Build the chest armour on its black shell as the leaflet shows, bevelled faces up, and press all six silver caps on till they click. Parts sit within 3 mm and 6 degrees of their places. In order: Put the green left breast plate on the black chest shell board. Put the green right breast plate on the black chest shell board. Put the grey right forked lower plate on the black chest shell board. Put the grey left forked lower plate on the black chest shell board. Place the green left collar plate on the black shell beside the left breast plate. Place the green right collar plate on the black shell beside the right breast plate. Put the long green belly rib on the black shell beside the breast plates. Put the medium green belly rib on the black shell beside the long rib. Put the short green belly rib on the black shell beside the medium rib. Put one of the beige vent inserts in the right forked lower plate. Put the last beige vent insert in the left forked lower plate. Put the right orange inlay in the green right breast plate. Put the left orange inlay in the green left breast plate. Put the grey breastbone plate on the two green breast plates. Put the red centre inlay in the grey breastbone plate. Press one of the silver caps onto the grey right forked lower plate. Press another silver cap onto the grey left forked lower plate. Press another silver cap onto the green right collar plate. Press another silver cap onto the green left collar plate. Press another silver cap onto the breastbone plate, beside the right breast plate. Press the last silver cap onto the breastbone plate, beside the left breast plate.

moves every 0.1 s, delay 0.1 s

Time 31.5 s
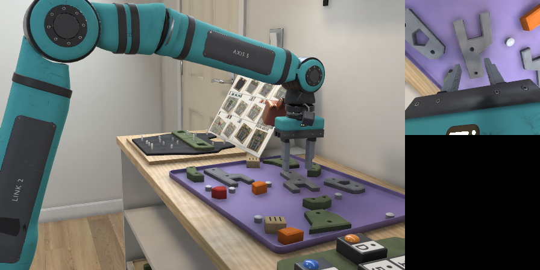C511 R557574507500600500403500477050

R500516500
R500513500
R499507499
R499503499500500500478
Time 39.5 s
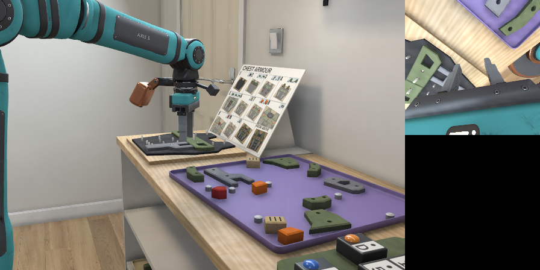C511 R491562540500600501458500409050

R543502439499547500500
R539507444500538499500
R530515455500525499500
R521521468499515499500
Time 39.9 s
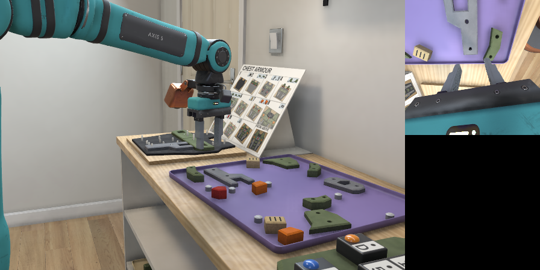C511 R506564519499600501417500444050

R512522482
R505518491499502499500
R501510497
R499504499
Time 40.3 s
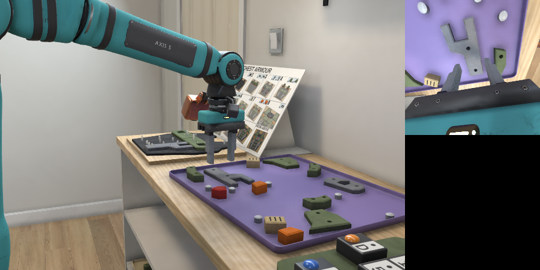C511 R510571513500600500412500452050

hold
hold
hold
R499503500
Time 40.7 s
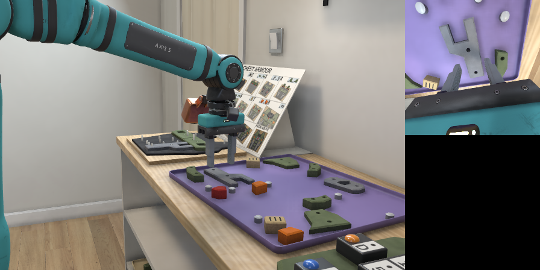C511 R510572513500600500412500452050

R499509501
R499515501
R500517500
R500515499
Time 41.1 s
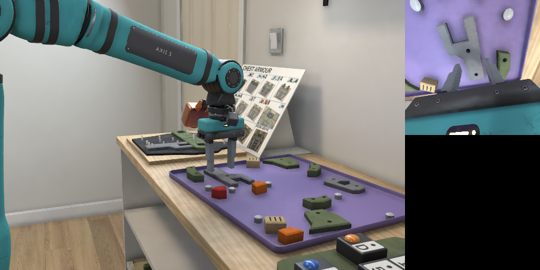C511 R510576514500600500412500452050

R499511499
R499506499
R499502499501500500479
hold
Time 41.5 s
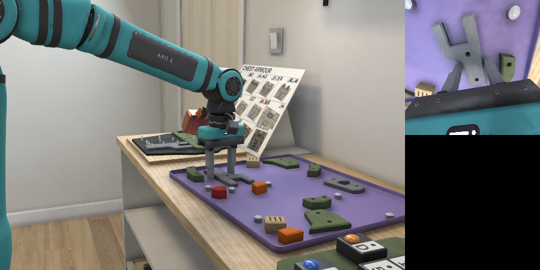C511 R510580514500600500412500452039

hold
R499499499500500500500
R499498500
R499491500
R499481500
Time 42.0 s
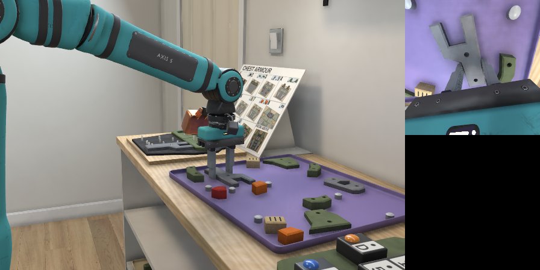C511 R510579514500600500412500452039

R497466503500499500500
R492456510500497500500
R482457528500492500500
R471465546500486500500
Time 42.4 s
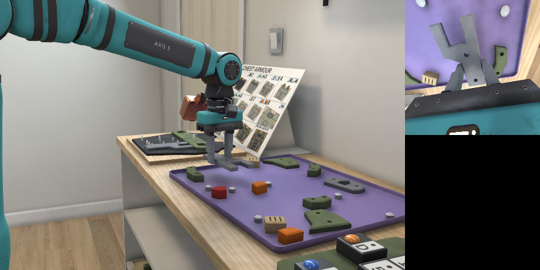C511 R508566518500600500414500449039

R463479561500476500500
R459490567500469500500
R457497569500463501500
R456499570501461501500
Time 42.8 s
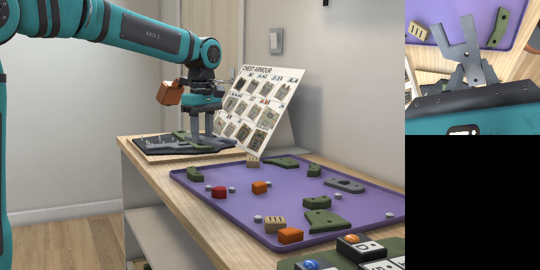C511 R495561540501600499436500423039

R456499570501460501500
R457500570501460501500
R457499570501460501500
R457500570500460500500
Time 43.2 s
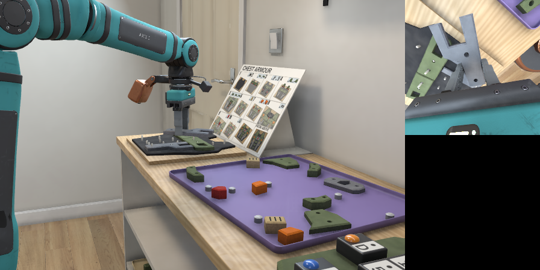C511 R480561565500600500480500402039

R456499570500462500500
R457500569501464500500
R459501566501470501500
R462503561501478501500
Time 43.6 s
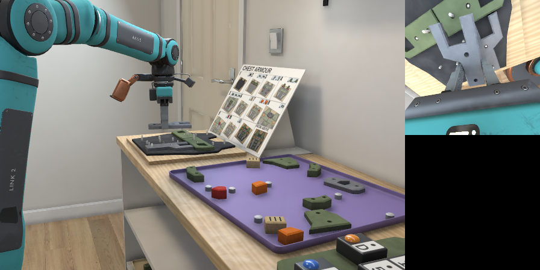C511 R465561590500600500523500403039

R469509550500487500500
R476514538501493500500
R486516522
R493514510
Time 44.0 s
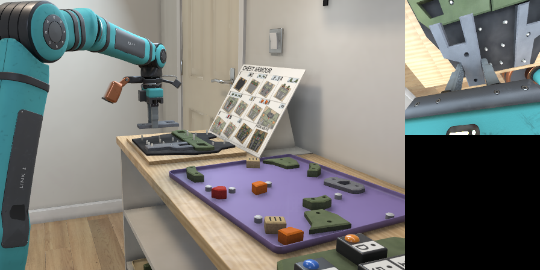C511 R456566605500600500535500406039

R497508502
hold
hold
hold
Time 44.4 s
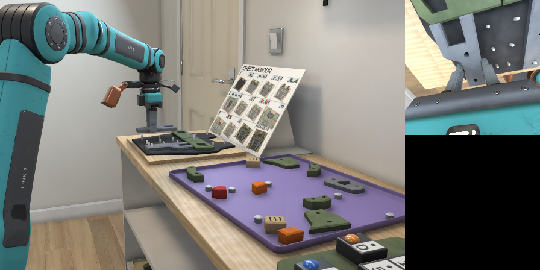C511 R455568605500600501535500406039

R500500499
R499501498499499500500
R499503497
R499504497
R499504498
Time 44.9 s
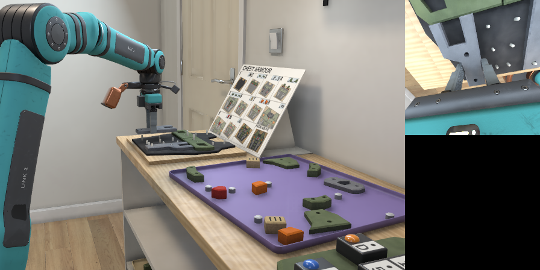C511 R455569605500600500536500407039

R499504499
R499504499
R499505499
R500505499
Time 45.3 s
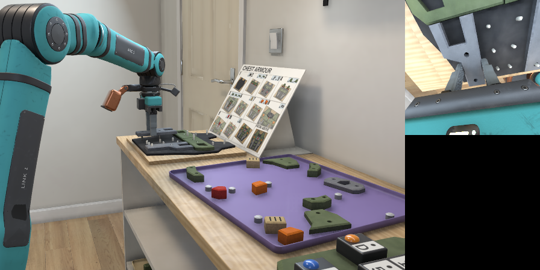C511 R455571605500600499536500407039

R500506499
R500505499
R499505499
R499505500
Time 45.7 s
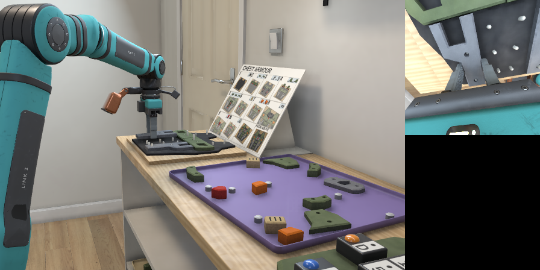C511 R455574605500600500536500407039

R499505500
R499504500
R500503499
hold
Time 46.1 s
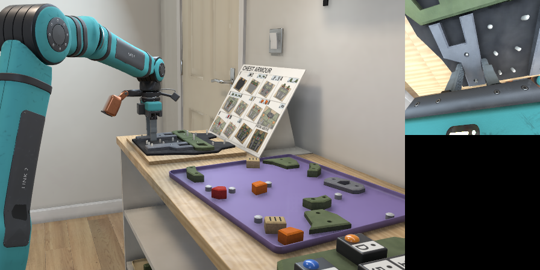C511 R455575605500600500536500407039

hold
R499498499500500500500
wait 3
R499499499500500500514
R499499499500500500512
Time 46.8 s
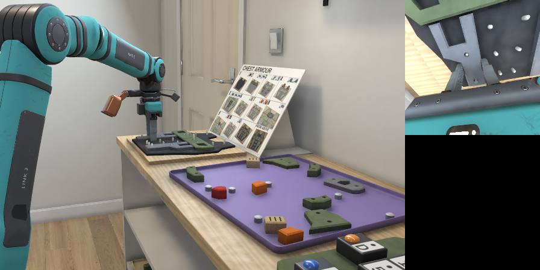C511 R455575605500600500536500407045

hold
hold
R500497499
R500492499
R500484499499500500500
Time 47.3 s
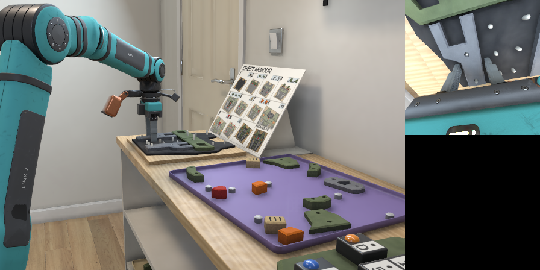C511 R455575605500600500536500407051

R503473494
R507464486
R518466468500502500500
R529475450500505500526
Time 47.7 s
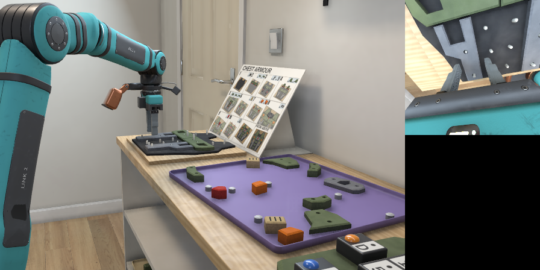C511 R457566602500600499536499407051

R538487436500508501500
R541495431500511501500
R542498430500515501500
R541499430499519501500
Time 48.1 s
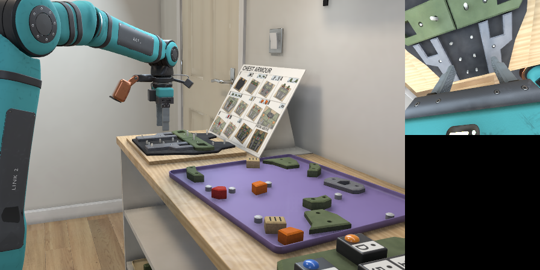C511 R470562581498600500526500404077

R542499430499522502500
R542499430499525502500
R542499430500526502500
R541499430500526502500
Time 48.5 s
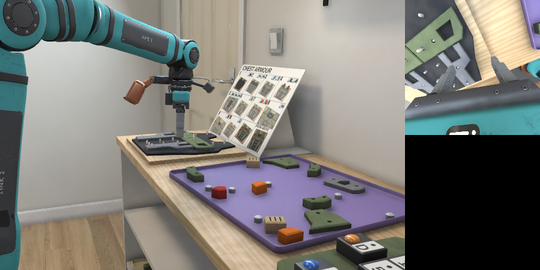C511 R485562557495600500499500400077

R542499430500526502500
R542499430500526502500
R542499430500526502500
R542498430500526502500
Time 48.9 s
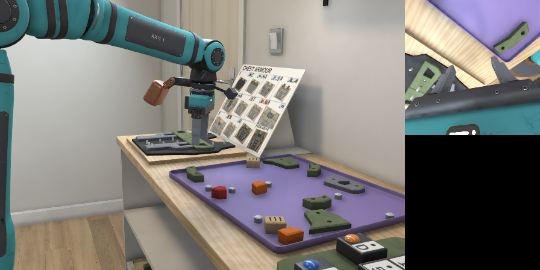C511 R500562533492600503468501405077

R542499430500526502500
R542499430501526502500
R542499430501527502500
R543499430501527501500
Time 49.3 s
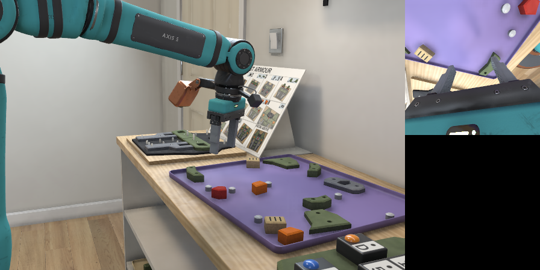C511 R515562509490599507440500420077

R544499430501526501500
R544499431501526501500
R544499431501525501500
R543499431501524501500
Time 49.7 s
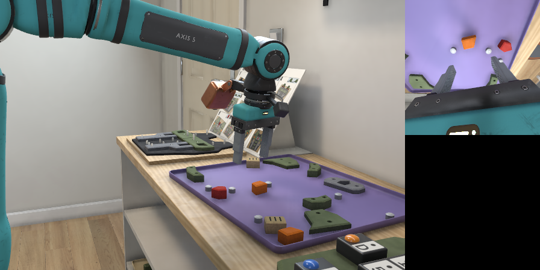C511 R531562484491599512418500443077

R543500430501520500500
R543500430501517500500
R542502433500513500500
R539506438500510500500
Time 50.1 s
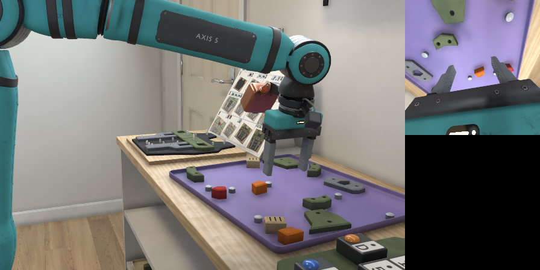C511 R546562460493598517407500464077

R532514450
R523521463499503499500
R513523478
R506519490
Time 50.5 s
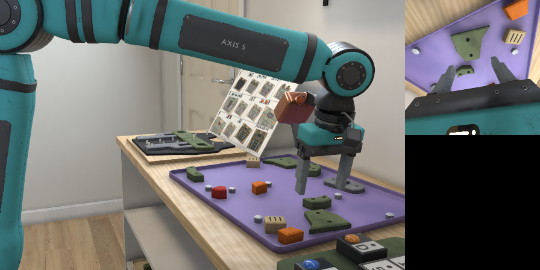C511 R556567444494598517404500471077

R502512496
hold
R499501500
hold
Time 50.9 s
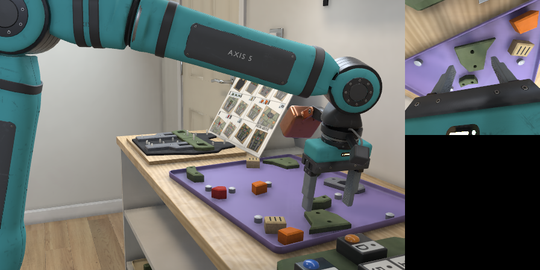C511 R557572442495598517404500471077

hold
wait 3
R499499501
hold
hold
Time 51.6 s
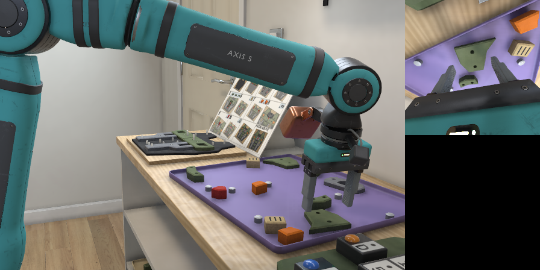C511 R557572442495599516404500471077

hold
R499503500
R499508500501501500500
R499514500
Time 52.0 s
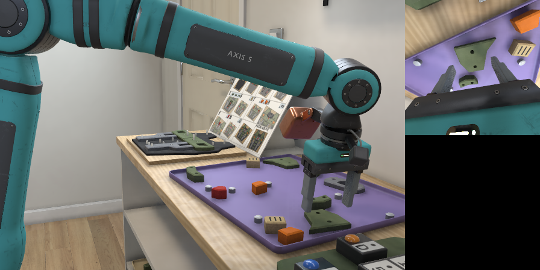C511 R557573442495598517404500471077

R499517500
R499515501
R499512501
hold
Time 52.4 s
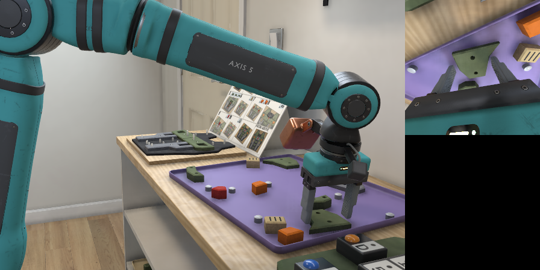C511 R557579442495598517404500472077

R499502500500500500479
hold
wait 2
R499498500
R499491500
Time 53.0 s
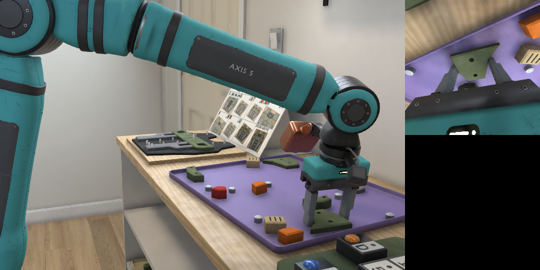C511 R557579442495598517404500472066

R499481501
R498466505
R495456512500501500500
R488457532500503500500
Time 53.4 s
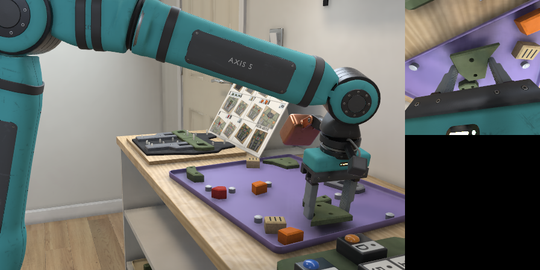C511 R557572443495598517404500472066

R481466552500505500500
R477480568500508500500
R474490575500511500500
R474496577500515500500
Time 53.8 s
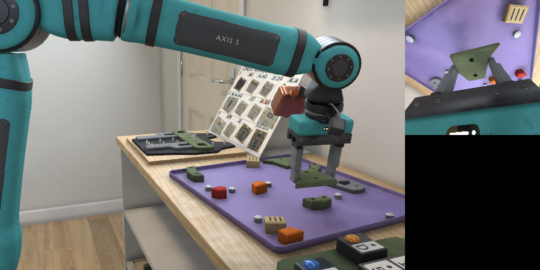C511 R551561461496599517402500479066

R473498578501518500500
R473499577501520500500
R473499577501522499500
R474500577501523499500
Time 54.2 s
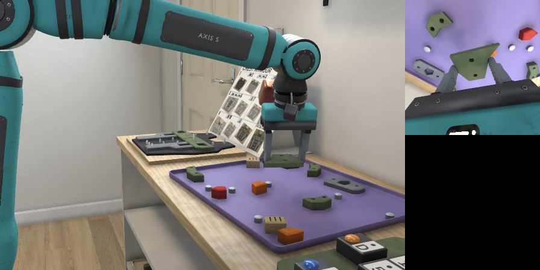C511 R542561488500599517400500501066

R474499578501523500500
R474499577502523500500
R474499577501523500500
R473499577501524500500
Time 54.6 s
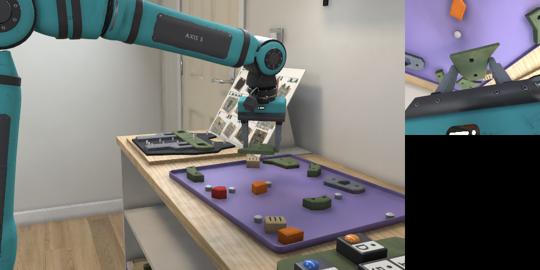C511 R533561516505599516404500529066

R473500577501524500500
R473499577501524500500
R474499577501523499500
R474499577501523500500
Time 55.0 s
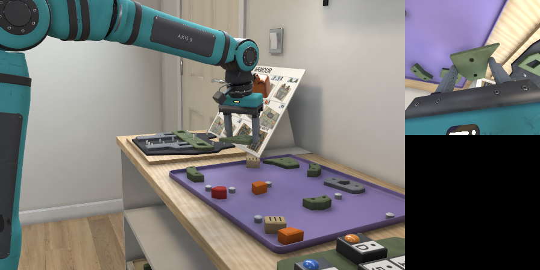C511 R524561543509599514417500556066

R474499576501523500500
R474499576501523500500
R473499576501523500500
R473499576501522500500
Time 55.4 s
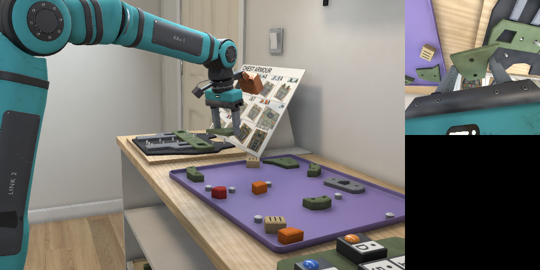C511 R515561570513599511436500577066

R473499575500520500500
R473499575500517500500
R473499575500514500500
R474500572501511500500
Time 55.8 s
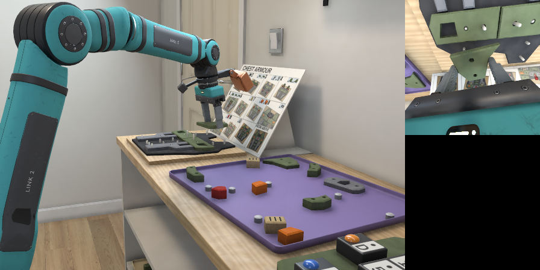C511 R506561597515599507456500590066

R476502566501507500500
R481508554501504500500
R485513540
R491516523
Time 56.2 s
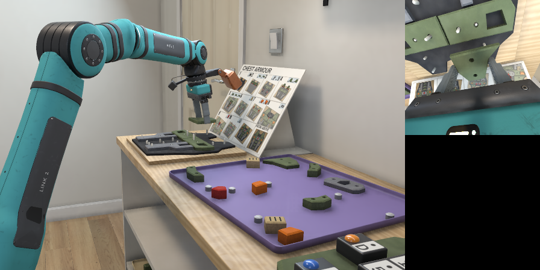C511 R498563620516599506464500593066

R495514510
R498508502
hold
hold
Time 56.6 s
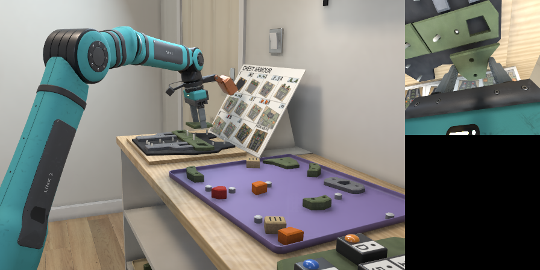C511 R497568624516599507464500593066

hold
hold
hold
R500498498
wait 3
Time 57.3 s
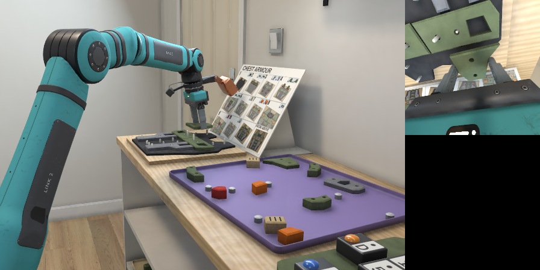C511 R497568624516599507464500593066

hold
R500499498500501499500
R501500498
R501501498500502499500
R502501498
